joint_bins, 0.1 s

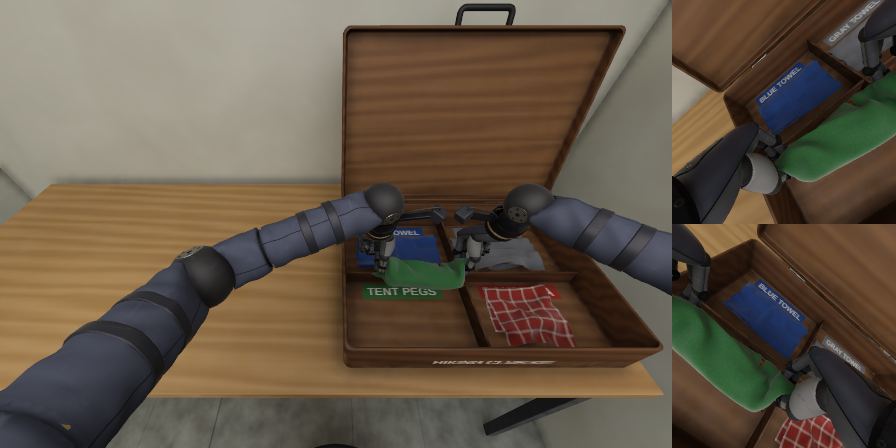R joints 68 62 -78 100 72 -70 37, 511 -301 157, -37 4 -93, 93 7 -37, 1, tips 15 38 124, 23 54 125, 6 55 124, -10 43 56, -22 42 50. L joints 64 -1 -72 77 47 -91 66, 512 -109 158, -37 -2 -93, -93 7 37, 0, tips 15 -44 122, 24 -56 125, 6 -55 123, -10 -42 56, -22 -42 51. Torso joints 773. Base. Head 0 45. Camera 131 -1 687, 71 0 -71, 0 -100 0

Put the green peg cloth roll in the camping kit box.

125 128 127 126 127 131 127 0 128 128 128 128 128 128 128 128 128 128 128 128 128 128 128 126 127 127 126 126 131 128 0 128 128 128 128 128 128 128 128 128 128 128 128 128 128 128 128 128 128 128 128 128
